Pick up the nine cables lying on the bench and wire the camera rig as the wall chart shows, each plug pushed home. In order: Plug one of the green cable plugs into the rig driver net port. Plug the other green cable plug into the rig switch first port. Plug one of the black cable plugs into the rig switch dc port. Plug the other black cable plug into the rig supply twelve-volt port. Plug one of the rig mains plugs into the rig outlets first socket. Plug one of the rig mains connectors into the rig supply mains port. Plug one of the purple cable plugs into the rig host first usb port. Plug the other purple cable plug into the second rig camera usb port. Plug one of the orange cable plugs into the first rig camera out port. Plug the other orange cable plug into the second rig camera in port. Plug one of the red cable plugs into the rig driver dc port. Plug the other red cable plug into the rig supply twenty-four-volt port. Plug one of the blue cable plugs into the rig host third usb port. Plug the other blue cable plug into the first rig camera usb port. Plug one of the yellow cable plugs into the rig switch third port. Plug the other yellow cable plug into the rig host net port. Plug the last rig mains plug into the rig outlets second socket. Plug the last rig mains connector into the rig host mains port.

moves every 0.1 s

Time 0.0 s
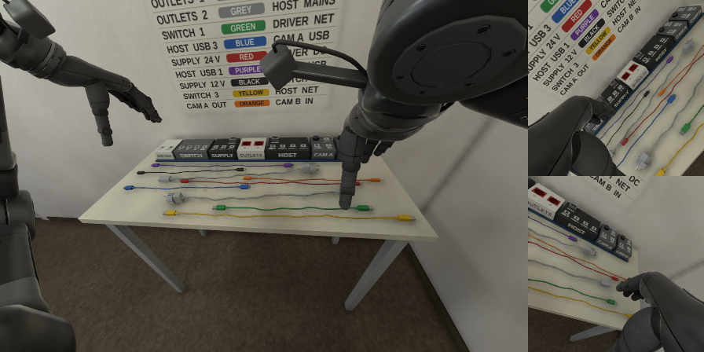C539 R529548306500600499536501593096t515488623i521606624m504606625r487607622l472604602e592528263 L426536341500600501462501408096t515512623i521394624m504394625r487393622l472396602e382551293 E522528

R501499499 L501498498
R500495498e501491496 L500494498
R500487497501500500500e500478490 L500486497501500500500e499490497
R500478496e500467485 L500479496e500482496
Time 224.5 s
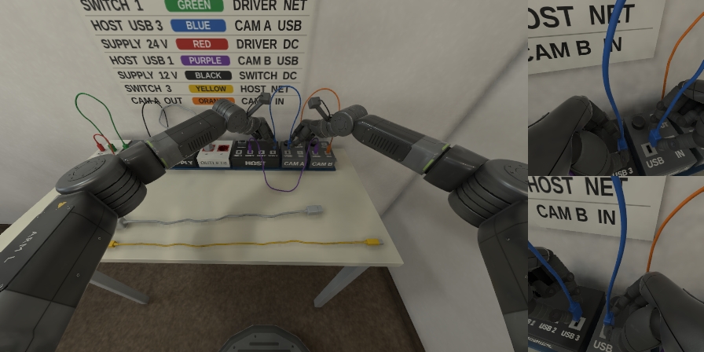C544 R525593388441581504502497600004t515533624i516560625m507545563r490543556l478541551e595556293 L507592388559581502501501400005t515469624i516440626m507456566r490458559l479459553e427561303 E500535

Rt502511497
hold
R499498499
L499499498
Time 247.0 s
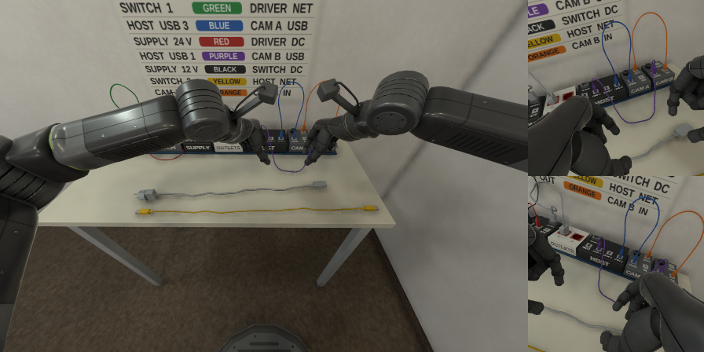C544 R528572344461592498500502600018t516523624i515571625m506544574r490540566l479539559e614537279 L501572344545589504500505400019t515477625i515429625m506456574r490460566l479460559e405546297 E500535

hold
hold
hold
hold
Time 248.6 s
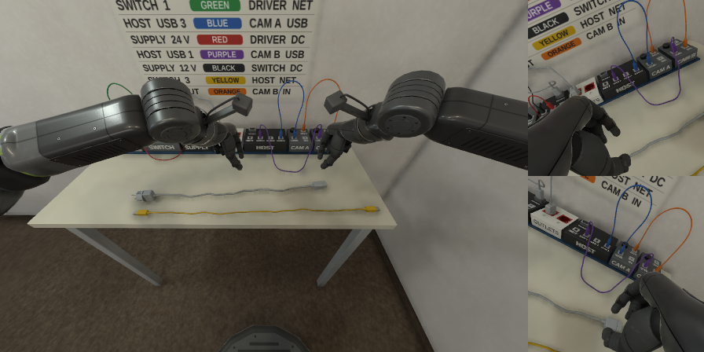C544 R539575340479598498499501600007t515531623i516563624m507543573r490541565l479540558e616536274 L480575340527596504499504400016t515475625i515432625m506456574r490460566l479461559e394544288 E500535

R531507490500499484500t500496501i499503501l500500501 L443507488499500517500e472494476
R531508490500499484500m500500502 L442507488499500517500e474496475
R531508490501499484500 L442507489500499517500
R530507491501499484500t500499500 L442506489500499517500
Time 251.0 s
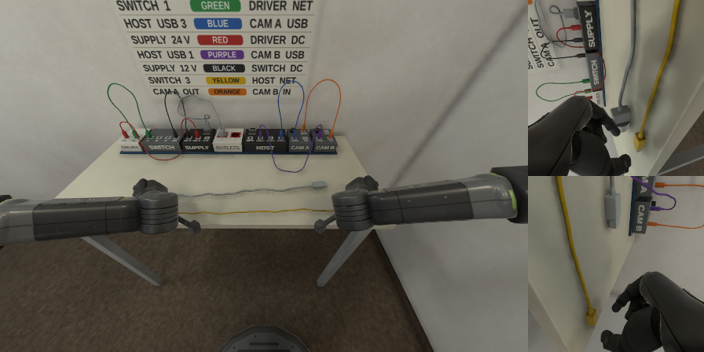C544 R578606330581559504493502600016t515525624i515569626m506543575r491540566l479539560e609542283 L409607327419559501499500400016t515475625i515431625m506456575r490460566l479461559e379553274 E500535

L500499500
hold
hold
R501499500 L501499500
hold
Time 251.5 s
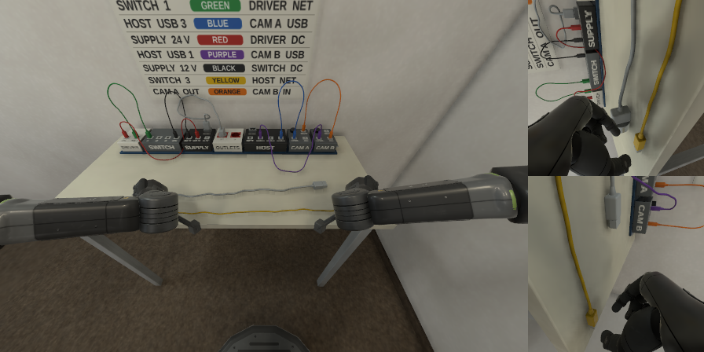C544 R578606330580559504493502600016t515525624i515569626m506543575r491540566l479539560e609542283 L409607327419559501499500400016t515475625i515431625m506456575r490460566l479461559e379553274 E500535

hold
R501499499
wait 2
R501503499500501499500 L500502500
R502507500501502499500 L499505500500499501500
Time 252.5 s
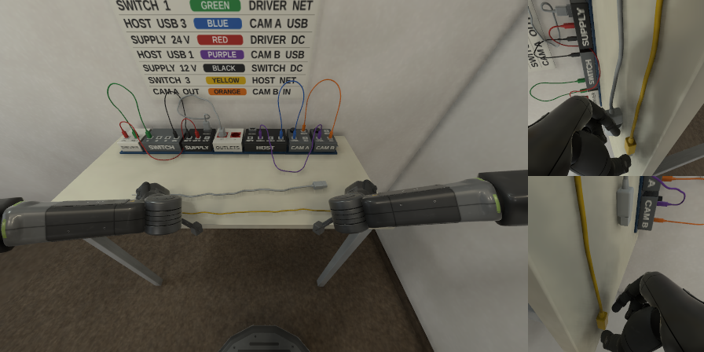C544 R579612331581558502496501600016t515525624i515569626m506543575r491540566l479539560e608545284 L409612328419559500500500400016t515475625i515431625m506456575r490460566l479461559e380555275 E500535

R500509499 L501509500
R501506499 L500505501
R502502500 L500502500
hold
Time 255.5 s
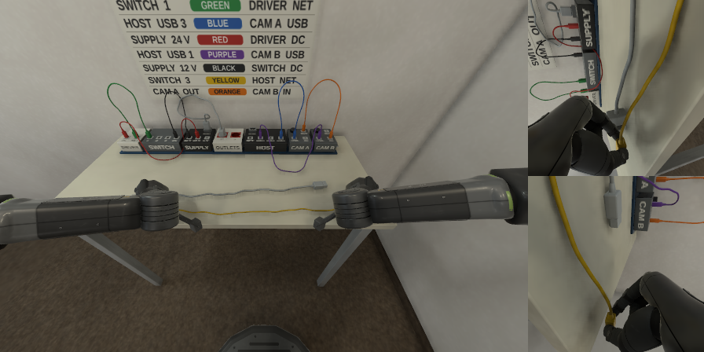C544 R578607331577563502496501600003t515533624i516558626m507544564r490541557l478541552e610542282 L410608328423564500500500400003t515466625i516441626m506455564r490458557l478458551e378553273 E500535

R496473499500500518500r500501501 L505473500500500482500m500500502
R494472499500501521500t501508498m500500502r500500501 L506472500500500480500
R493471498499501521500e519491475 L507471500500500479500
R490469498499500521500e517490477 L509468501500500479500e490488481
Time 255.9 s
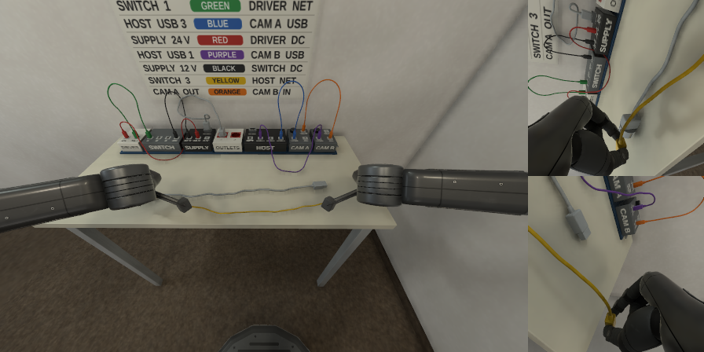C544 R576598331559581501497501600004t515533625i516558626m507545566r490542558l478541553e618539272 L413598328441581500500500400003t515466625i516441626m506456565r490457558l478459552e373549265 E500535

R488467498500500521500 L512465502500500478500
R487466498500500521500 L514463502501500479500
R486466498500501521500 L515465500501500479500
R485465498499501522500 L515466499500500479500
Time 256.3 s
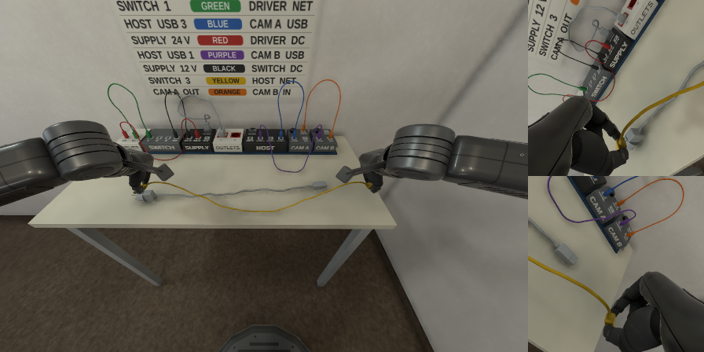C544 R570585331534594501497500600003t515533625i516558626m507545566r490542558l478541553e623537265 L419586329467594500500500400003t515466625i516441626m506455565r490457558l478459552e370546260 E500535

R485465497499500521500 L514467500500500479500r500501501l501500501
R487469496500500518500 L512471500500500482500
R490477496500500514500 L509477500501500486500
R495486498500500509500 L506486500500500491500
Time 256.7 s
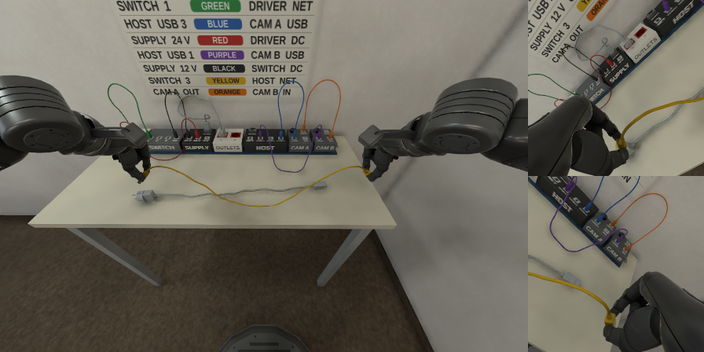C544 R564574330510600501497500600003t515533625i516558626m507545566r490542558l478541553e625536260 L425575329490600500500500400003t515466625i516441626m506455565r490458559l479459553e369544257 E500535

hold
R500498499
Re500496498
hold
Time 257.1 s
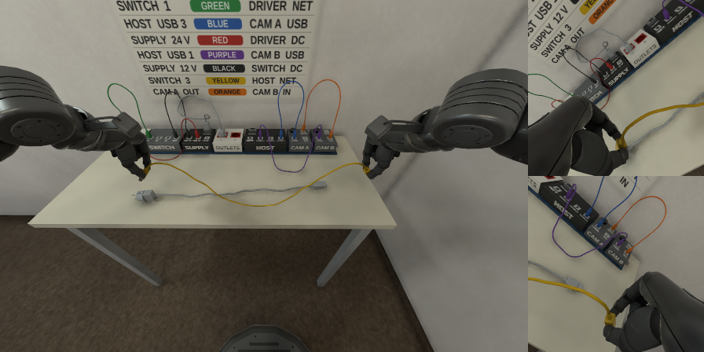C544 R563573330506600500497500600003t515533625i516558626m507545566r490542558l478541553e626536259 L426574330494600500500500400003t515466625i516441626m506455565r490458559l479459553e369544256 E500535

hold
hold
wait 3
L500500499
hold
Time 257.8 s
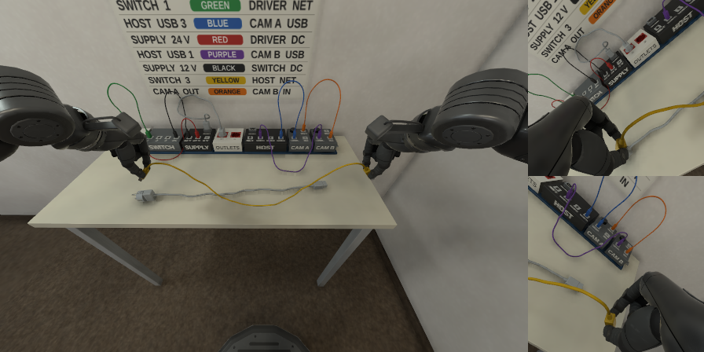C544 R563573329506600500497500600003t515533625i516558626m507545566r490542558l478541553e626535259 L426574330494600500500500400003t515466625i516441626m506455565r490458559l479459553e369544256 E500535

Rt502508498i500493498
hold
hold
hold
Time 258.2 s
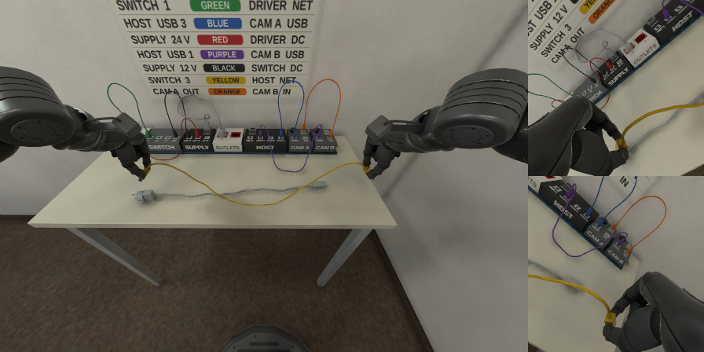C544 R563573329506600500497500600003t516533625i516559626m507545566r490542558l478541553e626535259 L426574330494600500500500400003t515466625i516441626m506455565r490458559l479459553e369544256 E500535

hold
hold
hold
hold
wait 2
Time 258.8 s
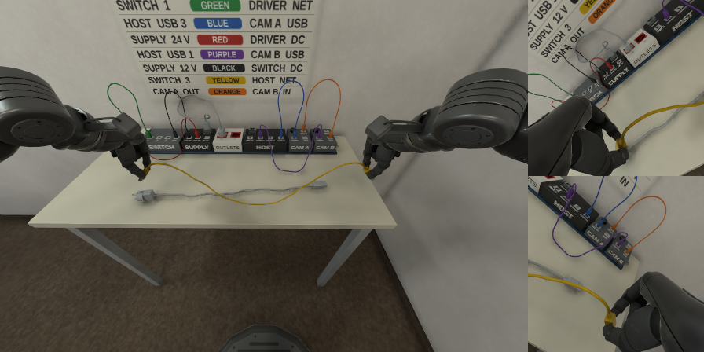C544 R563573329506600500497500600003t516533625i516559626m507545566r490542558l478541553e626535259 L426574330494600500500500400003t515466625i516441626m506455565r490458559l479459553e369544256 E500535

B501503500
B505512500
B511525500
B518539500
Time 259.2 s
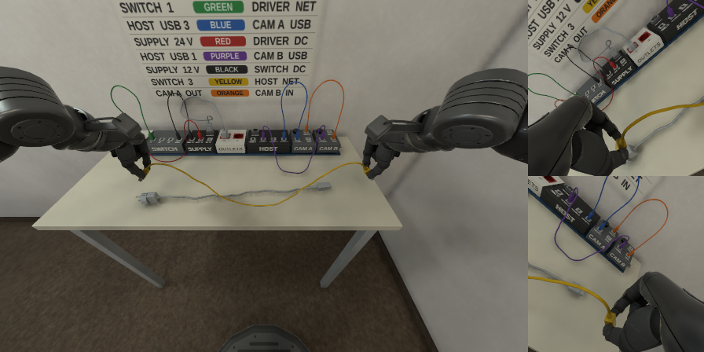C544 R562573330505600501497499600003t516533625i516559626m507545566r490542558l478541553e626535259 L425573330493600501500501400003t515466625i516441626m506455565r490458559l479459553e368544256 E500535

L494502501500500499500 B522549501
B525555501
B526557501
L502498499 B524554500
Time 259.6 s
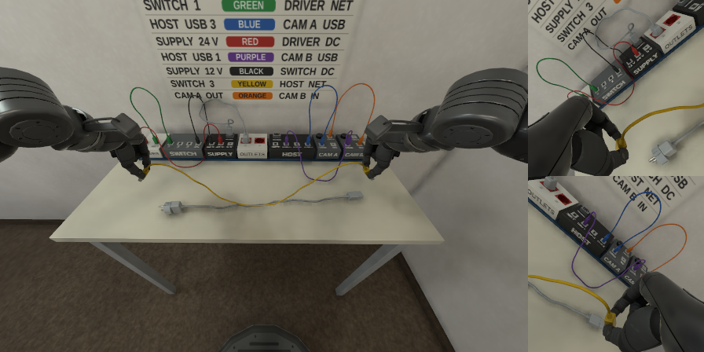C544 R563573329506600500497500600003t516533625i516559626m507545566r490542558l478541553e629535258 L426574329494600500500500400003t515466625i516441626m506455565r490458559l479459553e372544254 E500535

B521547500
B516536500
B510523500
hold
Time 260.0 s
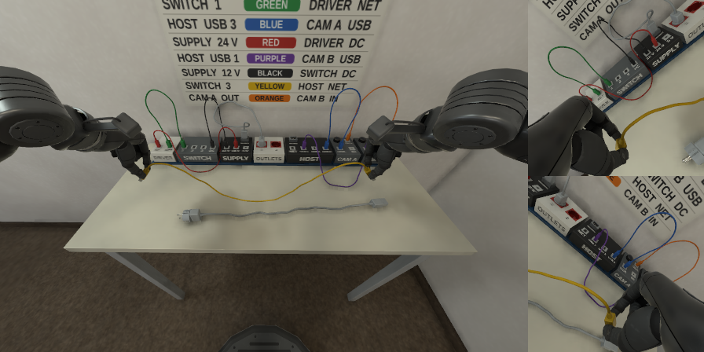C545 R564572329507600500497500600003t516533625i516559626m507545566r490542558l478541553e628535257 L427574329495600500500500400003t515466625i516441626m506455565r490458559l479459553e371544255 E500535

hold
Rt500507498
hold
R496499501500500500500
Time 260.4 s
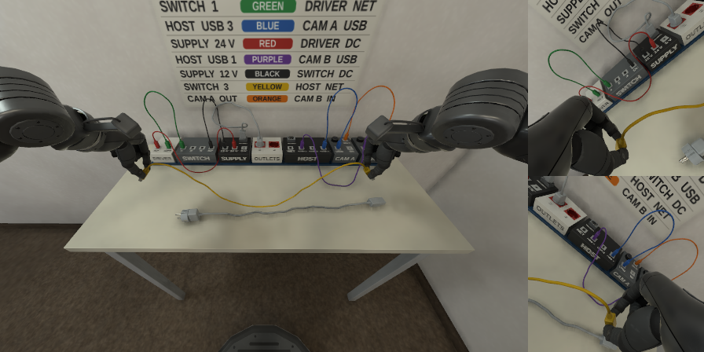C544 R563573329506600501497500600003t515533624i516559626m507545566r490542558l478541553e625535259 L426574329494600501500501400003t515466625i516441626m506455565r490458559l479459553e368544256 E500535

hold
hold
hold
hold
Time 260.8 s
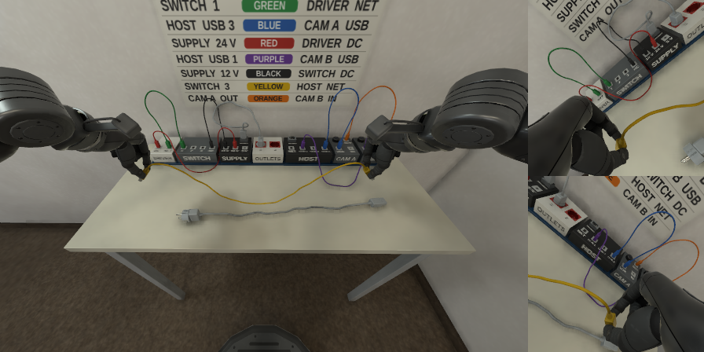C544 R563573329506600501497500600003t515533624i516559626m507545566r490542558l478541553e626535259 L426574329494600500500500400003t515466625i516441626m506455565r490458559l479459553e368544256 E500535

hold
hold
hold
hold
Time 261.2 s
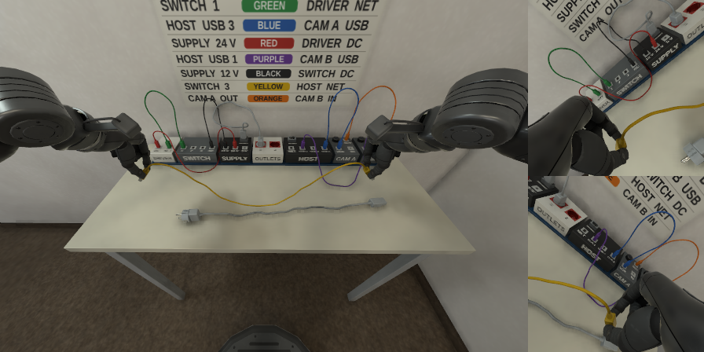C544 R563573329506600501497500600003t515533624i516559626m507545566r490542558l478541553e626535259 L426574329494600500500500400003t515466625i516441626m506455565r490458559l479459553e368544256 E500535

hold
hold
hold
hold
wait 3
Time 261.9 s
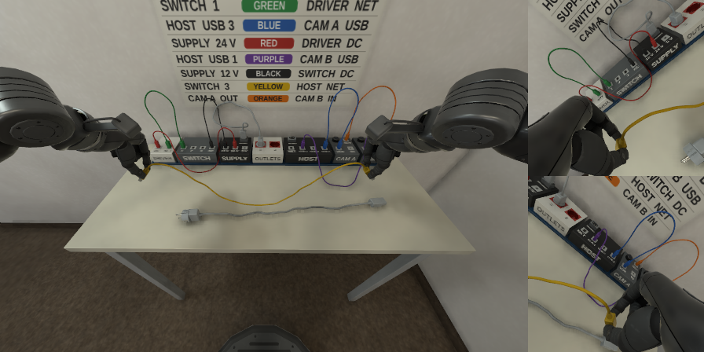C544 R563573329506600501497500600003t515533624i516559626m507545566r490542558l478541553e626535259 L426574329494600500500500400003t515466625i516441626m506455565r490458559l479459553e368544256 E500535

hold
R495500506500500503500 L501500506500500497500t501491498i501508498
R489502514500500507500 L502500514500500493500
R480505526500501513500 L503502526500500487500
R474506535500501517500 L505503535501500483500
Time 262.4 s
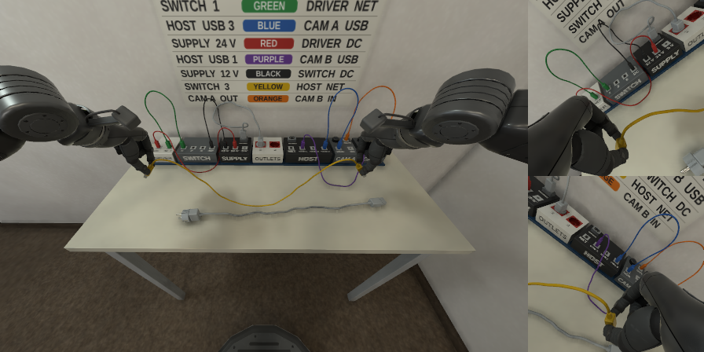C544 R559574335497600500497500600003t515533624i516559626m507545566r490542558l478541553e624536262 L427574335503600500500500400003t515465625i515440626m506455565r490458559l479459553e369545258 E500535

R471506540500501519500 L507503541501500480500
R469505542501501520500t500509497i502491497e485505524 L509503543501501479500t502491497i502511497
R469504542501501521500t500510497i502490497m500500499r500500499 L510503543501501479500t502489497i502512497m500500499r499499499l500499499
R468503543501501522500t500511496i502488496m500500498l500500499 L510504544501500479500t502488496i502513496r499499498
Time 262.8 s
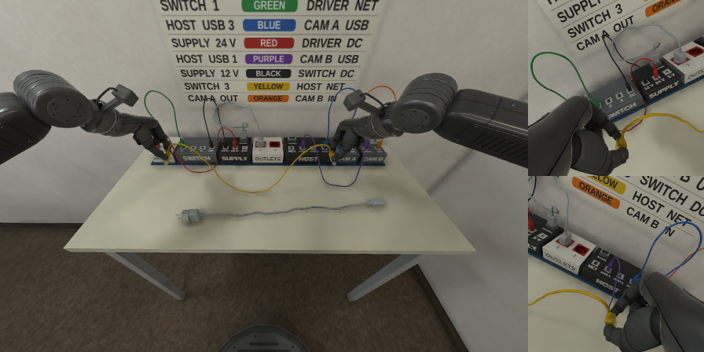C544 R546576351472596500499499600003t514533624i516559626m507545566r490542558l478541553e618538272 L431576351529596500499500400003t516465625i516440627m506455565r490458559l479459553e372548263 E500535

R468503543501501522500t501512496r500501498 L509505544501500479500t501486495i502514495m500500498l500499498e513510522
R468503544501501521500t502513496i502486495m500500498 L508506544501500479500t501485495i502515495r500499498e514511521
R470504544501501518500t502514496l500501499 L507505543501500482500i503515495
R473504544501501513500 L508503544501500486500t502485495
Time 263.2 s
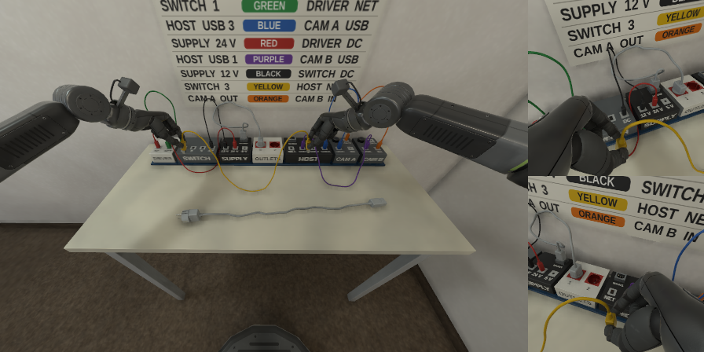C544 R533578368447585500500499600002t514534624i516558626m507545564r490543556l478541552e610544282 L435578368553585500499501400002t515465625i516441626m507455564r490457556l478458551e378553272 E500535

R480505545501501504500i502486495 L510503545501500496500
R486505546501501495500 L511504547501500505500m500499499
R490506545500501489500e451496530 L511505546501500513500
R492508540500501487500e449495527 L509507543501499514500e549488538
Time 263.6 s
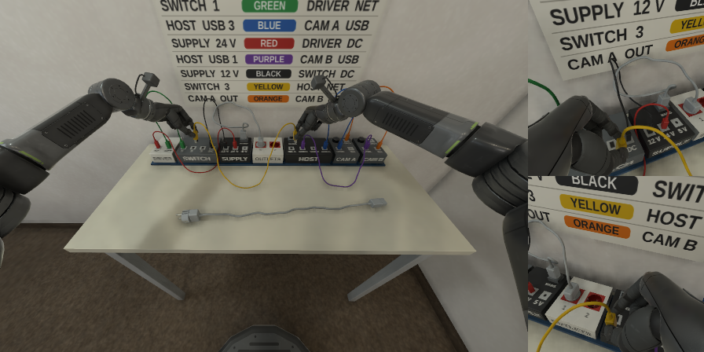C544 R527581385449586500500500600002t514534624i516558626m507545563r490543556l478542551e595546293 L439580386552586500498501400003t515465624i517441627m507455563r490457556l478458551e392553287 E500535

R495510530501500489500 L506510532501499512500
R497512519501500492500 L503512519501499508500t501486496i502517494
R500516508 L501516507
R500517501t503510497i502490497m500500499 L500516501t501490497i501513496
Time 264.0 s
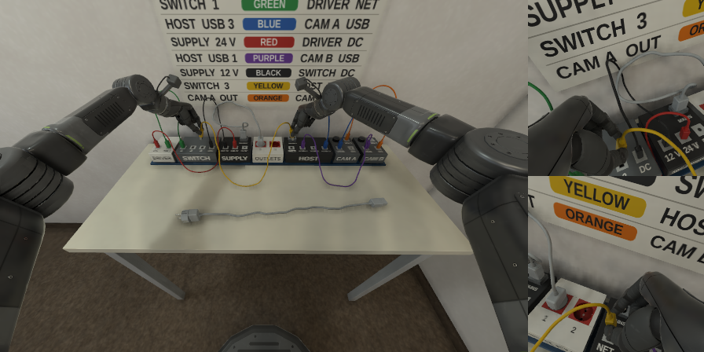C545 R525586394459591500500500600002t514534624i516558626m507545563r490543556l478542551e583546299 L440585396542591501498501400003t515466625i517441626m507454563r490457556l478458551e403551294 E500535

R501515498t503506498i501493498m499500500 L500514499t501492498i500509497m500501501
R500511498t503507498m500500501r500499501l501499501 L501509498500500501500m500501502r500501501l500501501
Rt502507498m500500502r500499502 L501505498r500501502
Rl501499502 Lm500500502l501501502
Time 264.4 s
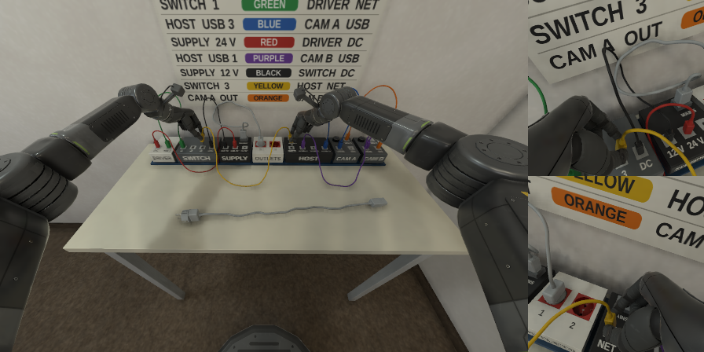C545 R525591394459591501500499600003t515533624i516559626m507545564r490542557l478541552e583549299 L440590396541591501499501400003t514466625i516441626m507455564r490458557l478459552e403554294 E500535

R500498498
L500498498
hold
hold
Rt500507498m500499501
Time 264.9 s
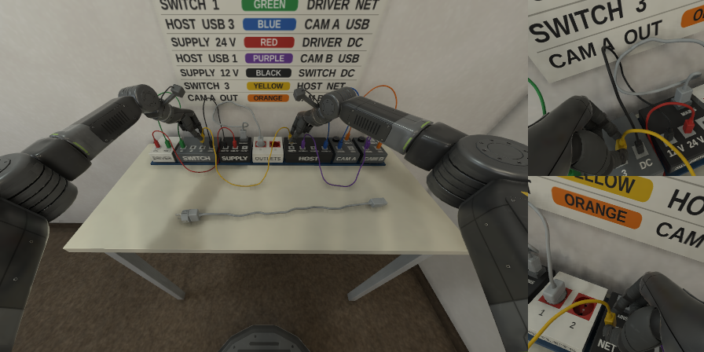C545 R525591394459591501500499600003t515533624i516559626m507545565r490542558l478541553e583549299 L440590396541591501499501400003t514466625i516441626m507455565r490458558l479459553e403554294 E500535

hold
hold
L501497498
hold
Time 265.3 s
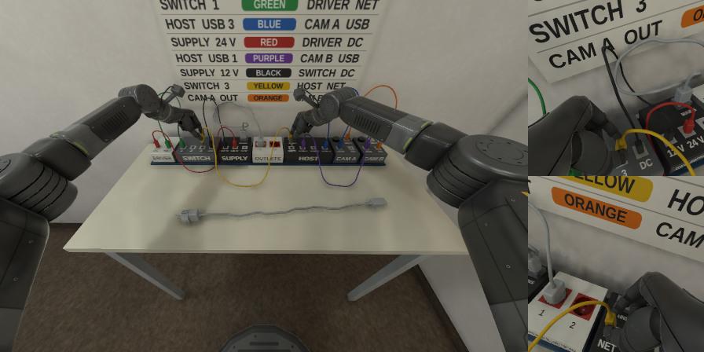C545 R525591394459591501500499600003t515533624i516559626m507544566r490542558l478541553e583549299 L440590396541591501499501400003t514466625i516441626m507455565r490458558l479459553e403554294 E500535

hold
hold
hold
R501501500500501500500 L500500498500498500500
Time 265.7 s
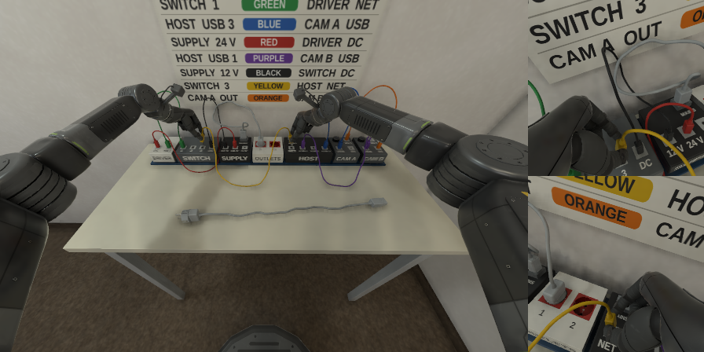C545 R525591394459591501500499600003t515533624i516559626m507544566r490542558l478541553e583549299 L440590396541591501499501400003t514466625i516441626m507455565r490458558l479459553e403554294 E500535

R502502501 L499502498499497499500
R501504501499502500500 L499505498499495499500
R501504501499503500500 L499506498499494498500
R500506500 L500507497499495499500
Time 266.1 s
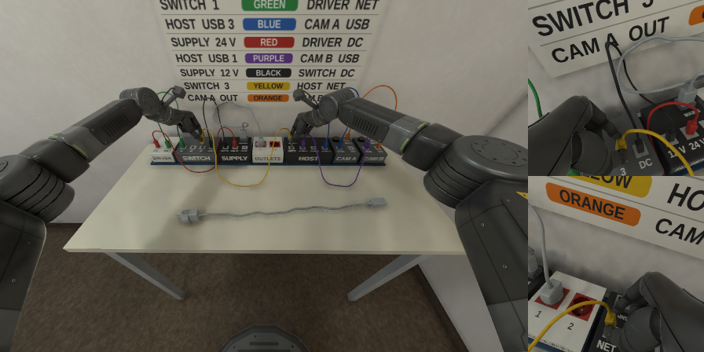C545 R526592395459591501503500600003t515533624i516559626m507544566r490542558l478541553e582549299 L439592395542591502505500400003t514466625i516441626m507455565r490458558l479459553e401554293 E500535

R500505499 L499506497499497499500
R499505498 L500505498
R499506498 L500504499
R500506499i501491497 L501504499
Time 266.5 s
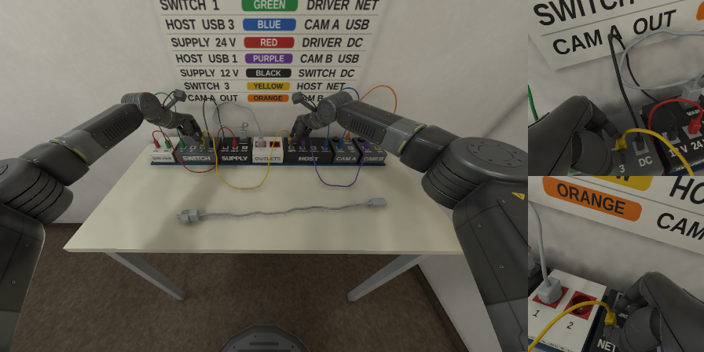C544 R526594395459591502504500600003t515533624i516559626m507544566r490542558l478541553e582550300 L439594395543590503507499400003t515466625i516441626m507455565r490458558l479459553e401555293 E500535

R500505499t501508498i502490497m500501500 L501504499i502510497
Rt501510497i502488496m500501499r500501499l500500499 L500504499t501489497i502511497
Rt501511497i502487496m500501498l500501499 Lt501488496i502513496m500500499r500500499l500499499
Rt501513496i502486495r500501499l500501499 Lt501487496i502514495m500500498r500499498
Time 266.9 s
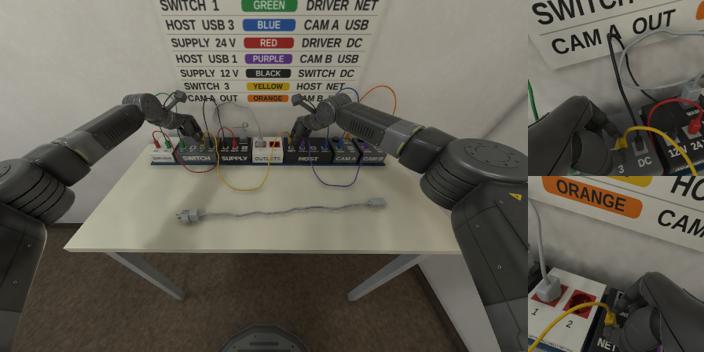C544 R526595396460592502504500600003t515533624i516558626m507545565r490543557l478541552e582551300 L439594396543590503507500400003t516466625i516441626m507455565r490458558l479459553e401556293 E500535

R500502499t502514496i503485495m500500498 Lt500486496i502516495l500499498
Lt500485495i502517494
Lm500500499r500500499
Lt501485495
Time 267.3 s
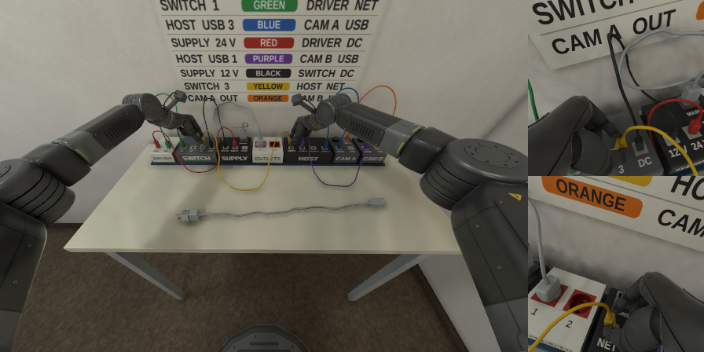C544 R526595396460591502504500600003t515533624i517557626m507545563r490543556l478542551e582551300 L439594396543590503507500400002t515465625i516441626m507455563r490457556l478458551e401556293 E500535

L500503498
L500501498
R499501499 L500499498
L500497499
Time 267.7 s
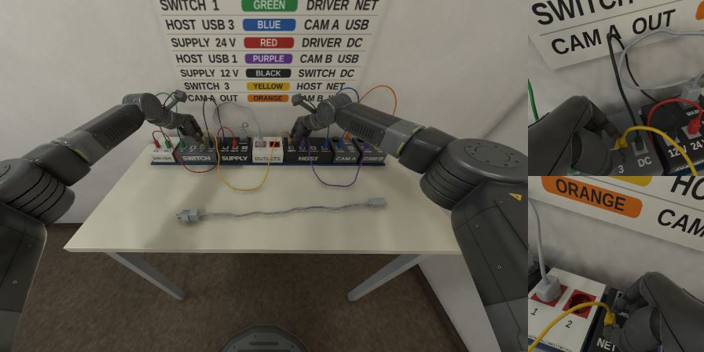C544 R526595396460592502504500600003t515533624i517557626m507545563r490543556l478542551e582551300 L439594396543590503507499400002t515466625i516441626m507455563r490457556l478458551e401556293 E500535

R499501499500500501500 L500496500
L501496501t501487496i503515495
L501496501t501491498i502511497
Lt501492498i502509497m500500501r500500501l500500501
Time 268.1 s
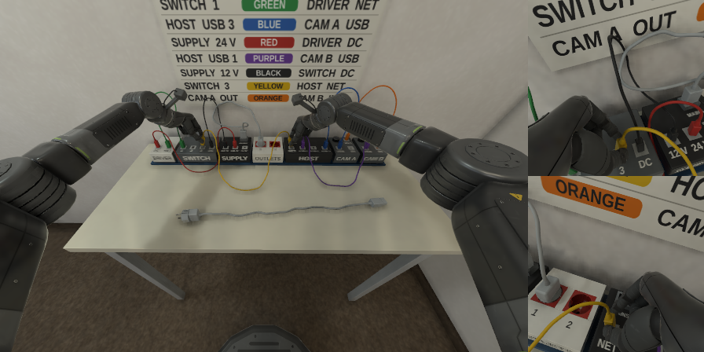C544 R526595396459591502504500600003t515533624i517557626m507545563r490543556l478542551e582551300 L439594396543590502507499400003t515466625i516441627m507455563r490457556l478458551e402555294 E500535

Lm500500502
Li501510497r500501502l501501502
hold
hold
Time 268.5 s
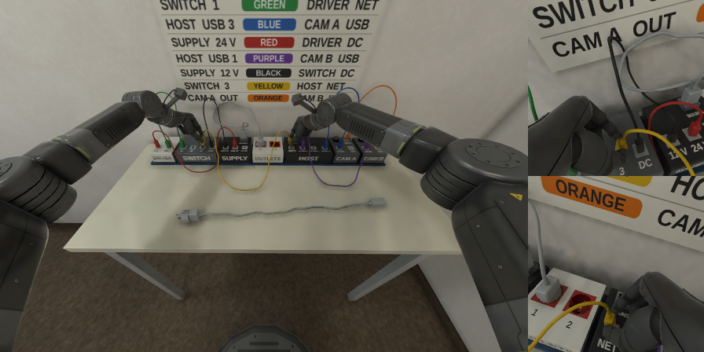C544 R526595396459591502504500600003t515533624i517557626m507545563r490543556l478542551e582551300 L439593396543590502507499400004t515467625i516441626m507455565r490458558l479459553e402555294 E500535

hold
hold
L500499498500500499500
L499500498500500498500
L499502498
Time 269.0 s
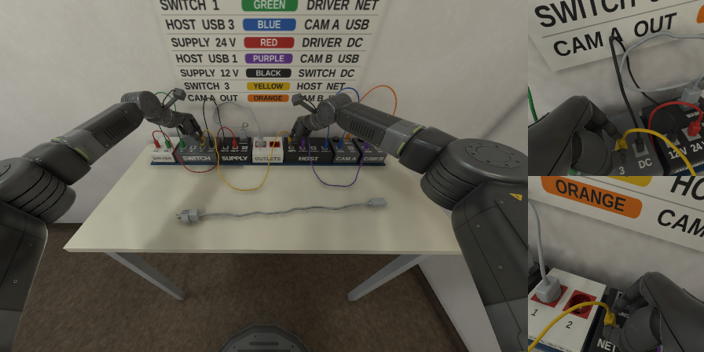C544 R526595396459591502504500600003t515533624i517557626m507545563r490543556l478542551e582551300 L439593396544590502507499400004t515467625i516441626m507455565r490458558l479459553e401555293 E500535

L499503499
L500503499
L500503499
hold
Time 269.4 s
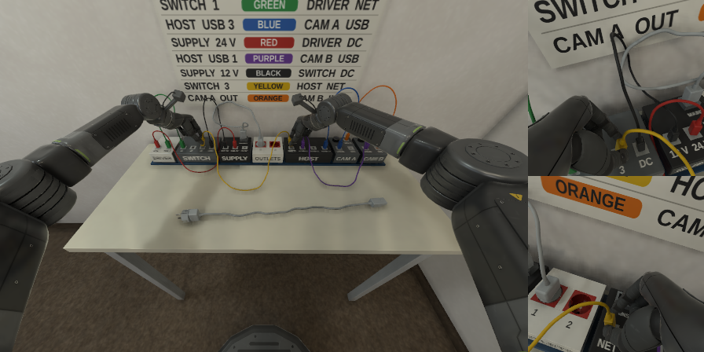C544 R526595396459591502504500600003t515533624i517557626m507545563r490543556l478542551e582551300 L439595396545589502507499400003t515467625i516441626m507455565r490458558l479459553e401556293 E500535

L500501499499500500500t501490497m500501501
Lt501489497i502512496
Lt501487497i502513496m500500499r500499499l500499499
Lt501486496i502514495r500499498
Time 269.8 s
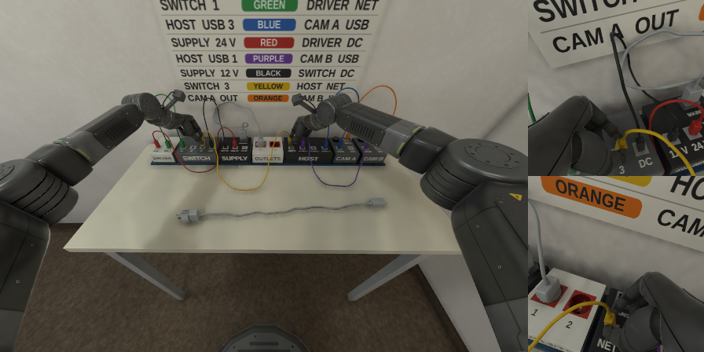C544 R526595396459591502504500600003t515533624i517557626m507545563r490543556l478542551e582551300 L439595396545589502507498400003t515466625i516442626m507456565r490458558l479459552e402556294 E500535

Lt501485495i502515494m500499498
Lt502483495i503517494l500500499
Lm500500499
hold
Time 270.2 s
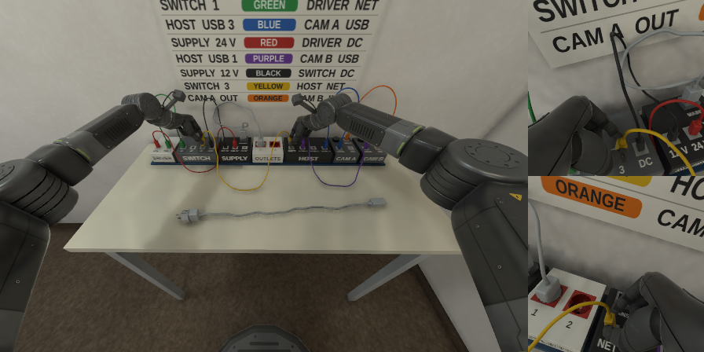C544 R526595396459591502504500600003t515533624i517557626m507545563r490543556l478542551e582551300 L439595396545589502507498400003t515466625i517442626m507455563r490457557l478459551e402556294 E500535

R500501499499500499500t501521493i502479491 L500501498500500502500t502477491i503523490
R500502499499500496500t502526490i503474488 L499500499500500506500t503472488i505528487
R500501499499500492500t502526490i502474487 L499500499500500511500i503529486
R500501499499500488500i501474487 L499500499500500516500t502472488
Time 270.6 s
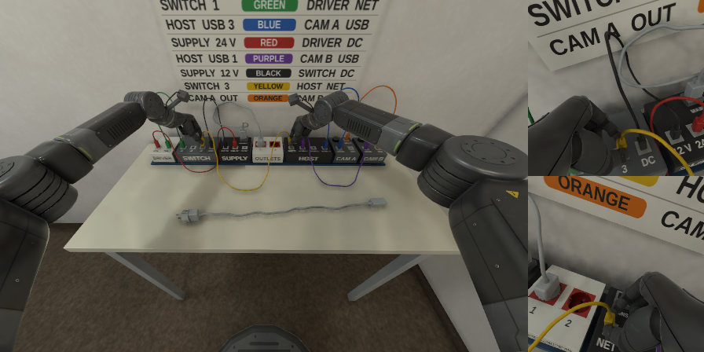C544 R526595396466594501505501600002t516533624i518557626m507545563r490543556l478542551e580550300 L439595396536593502507499400002t515465625i516442626m507455563r490457557l478459551e402555294 E500535

R502502500499500486500r500500499e483489504 L499501498499500517500e509486505
R502503499499500487500 L498502498499499516500
R503505499499500491500 L497504498499499512500
R503508499 L497507498
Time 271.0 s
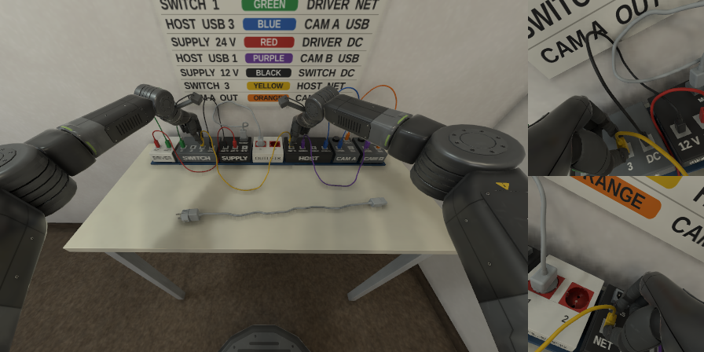C544 R526596396479598500504501600002t515533624i517556625m507545563r490543556l478542551e575546302 L438595396519598502508500400002t515465625i517442626m507455563r490457557l478459551e405550295 E500535

R503509500500500498500 L497510498
R502510499 L499510498
R502512499 L498512498
R501513499 L498513499499500501500
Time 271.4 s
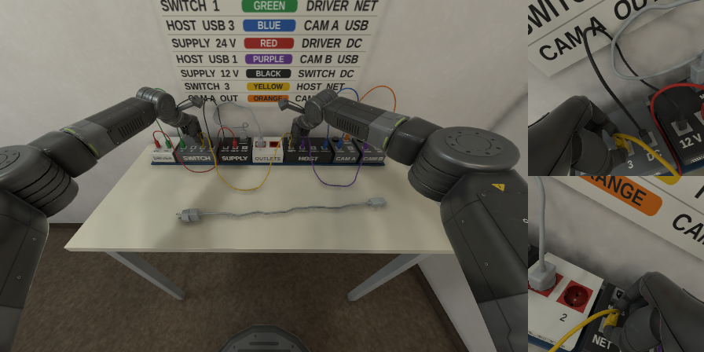C544 R526598397480598501504500600002t515533624i517555625m507545563r490543556l478542551e574547303 L437597396519598502508501400002t515465625i517442626m507455563r490457557l478459551e405551296 E500535

R500513499 L499513499
hold
R500510499499500499500
hold
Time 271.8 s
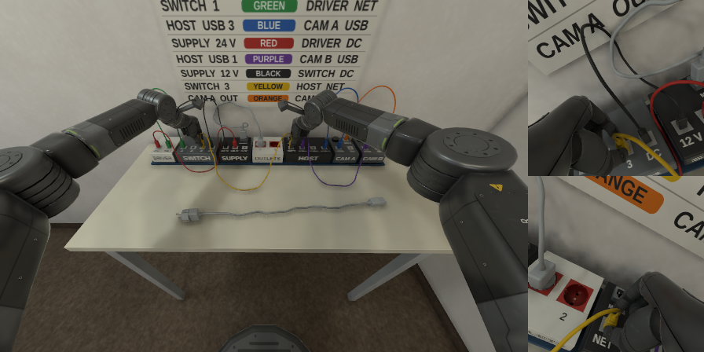C544 R526598397480598501505500600002t514532624i517556625m507545563r490543555l478542551e574547303 L437598397519598502508501400002t515465625i517442626m507455563r490457557l478459551e405552296 E500535

hold
R500507500t503525491i503479490m500500501r500500501 L499506499t502485496i502515495
R500504500t502512496i501492496m500499505r499500503l500500503 L499504499t499500500i500501500
R500502499t501497499i499508499m500499510r500498508l501497505 L500502500t500501500i500499500
R500500499t501492500i498513500m500500507r500498506l501497507 L500499500t500501500i500499500
